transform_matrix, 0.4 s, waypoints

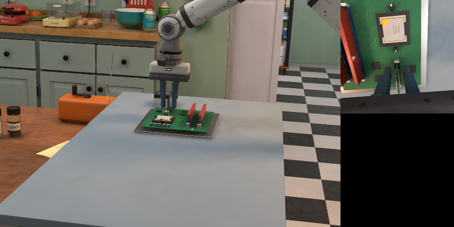R 694 28 43, 0 0 -100, 99 15 0, 22. Camera 199 1553 480, 29 -91 -28, -95 -31 3
matrix: -0.146 0.989 0.002 0.694 0.989 0.146 0.001 0.028 0.001 0.002 -1.000 0.043; gripper: 0.022

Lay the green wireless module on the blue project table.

matrix: -0.146 0.989 0.003 0.694 0.989 0.146 0.001 0.028 0.001 0.003 -1.000 0.042; gripper: 0.000
